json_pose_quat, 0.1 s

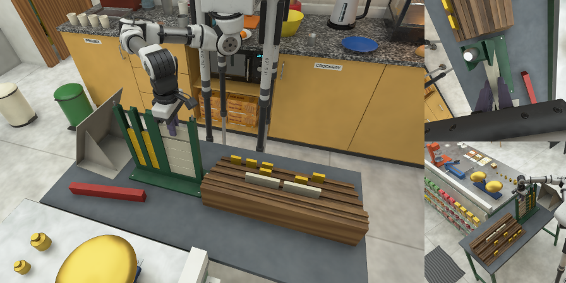R 709 -31 260, 0 0 -100, 100 0 0, 11. Base. Camera 1222 302 803, -65 -27 -71, -32 95 -6
{"arm": {"position": [0.709, -0.031, 0.260], "rotation": [0.001, 0.707, 0.707, -0.001], "gripper": 0.011}, "base": [0.000, 0.000, 0.000]}

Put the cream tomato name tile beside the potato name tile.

{"arm": {"position": [0.709, -0.031, 0.261], "gripper": 0.026}}
